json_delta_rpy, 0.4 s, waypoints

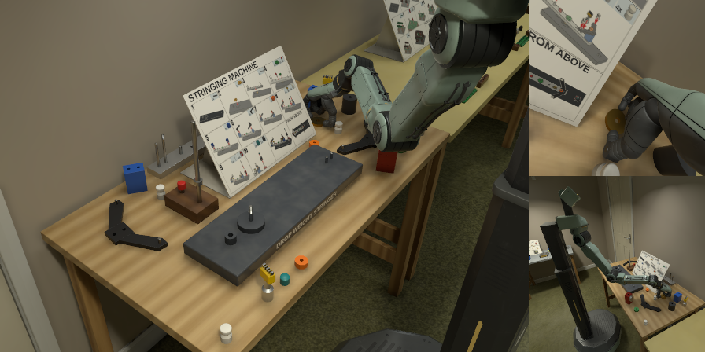R 641 -362 2, 0 0 -100, 100 -9 0, 30, tips 22 22 130, 22 90 131, 8 52 89, -13 48 79. Base. Camera -241 887 895, 54 -60 -59, -74 -67 1

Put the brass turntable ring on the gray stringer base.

{"arm": {"position": {"x": 1.0, "y": 4.1, "z": -1.1}, "rotation": {"roll": -0.1, "pitch": -0.1, "yaw": 0.0}, "grip": 0.27, "thumb": {"thumb_x": -0.1, "thumb_y": -0.1, "thumb_z": 0.1}, "index": {"index_x": 0.0, "index_y": -0.2, "index_z": -0.5}, "middle": {"middle_x": 0.0, "middle_y": 0.0, "middle_z": 0.1}, "ring": {"ring_x": 0.0, "ring_y": -0.1, "ring_z": 0.0}}, "base": {"forward": -0.1, "left": 0.0, "turn_left": 0.0}}
